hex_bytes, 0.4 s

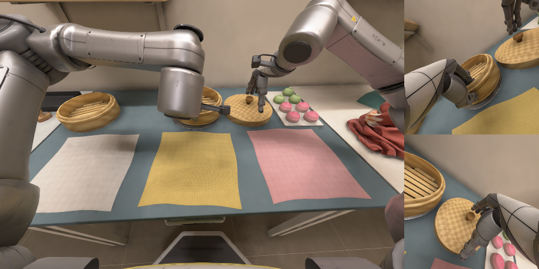R 191 268 436, 0 100 0, 0 0 100, 104, tips 9 -10 133, 25 112 135, 7 113 135, -11 113 131. L -23 292 377, 0 96 28, 0 28 -96, 9, tips 16 -36 133, 26 -61 136, 8 -62 136, -11 -68 131. Base. Head 0 46. Camera 1154, 0 72 69, 100 0 0

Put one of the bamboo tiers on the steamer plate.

8008008008008008000008008008008008008008008008008008008007F180981D7EE8187F9FFF800800800800800800800800800800800800800800800800800
